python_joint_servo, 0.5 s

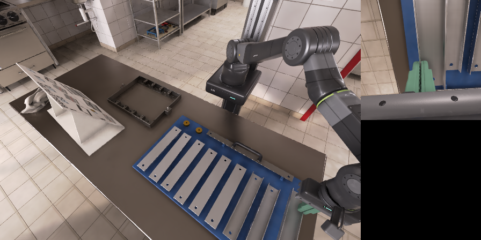R joints -43 67 27 0 85 44, 643 454 969, 0 0 -100, -2 -100 0, 1. Torso joints 480. Base. Camera 923 223 1510, -51 -37 -78, -57 82 -2
arm.servo_j([-0.750, 1.177, 0.473, -0.003, 1.488, 0.765])
arm.gripper.move(0.001)
torso.move(0.480)
base.move(0.000, 0.000, 0.000)

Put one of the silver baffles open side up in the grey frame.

arm.servo_j([-0.731, 1.118, 0.595, -0.004, 1.424, 0.747])
arm.gripper.move(0.000)
